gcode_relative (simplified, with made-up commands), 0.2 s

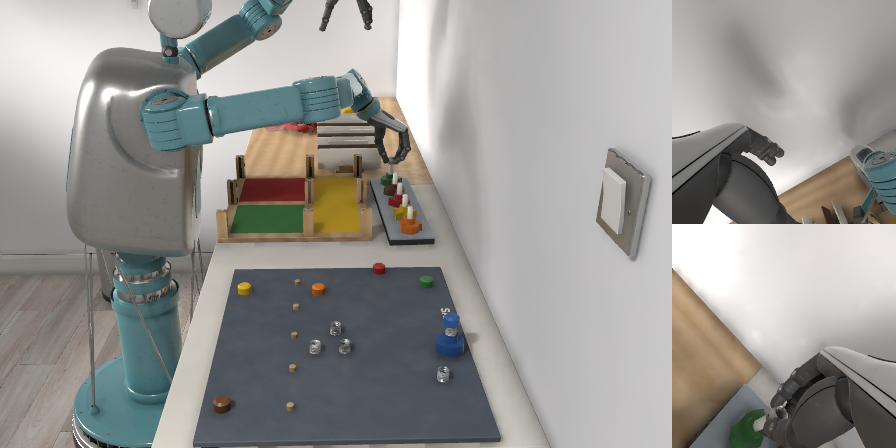R 659 -24 89, 3 -2 -100, 99 -14 3, 10, tips 15 33 124, 21 59 125, 4 58 125. L 562 81 413, 0 0 -100, -100 0 0, 96, tips 15 12 123, 21 -106 124, 4 -106 125. Base. Camera 103 -1614 652, 23 88 -41, 97 -25 0

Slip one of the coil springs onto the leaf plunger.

T1 G91 G1 X0.4 Y0.6 Z-2.7 A0.0 B0.0 C0.0 S0.0
